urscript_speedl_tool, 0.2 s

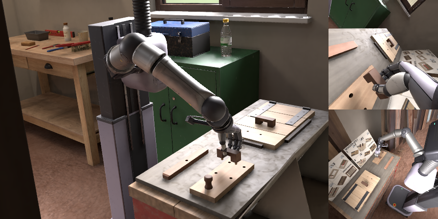R 160 547 1027, 0 100 1, 64 0 77, 22, tips 14 24 106, 18 59 106, 3 57 106, -11 55 102. Base. Camera 648, -3 36 93, 100 7 0

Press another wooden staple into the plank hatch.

speedl(in_tool([0.030, 0.162, 0.001, -0.02, 0.01, -0.04]), a=5)
rq_move(233)
set_thumb([0.000, 0.000, 0.000])
set_index([0.000, 0.000, 0.000])
set_middle([0.000, 0.000, 0.000])
set_ring([0.000, 0.000, 0.000])
set_base([0.000, 0.000, 0.00])
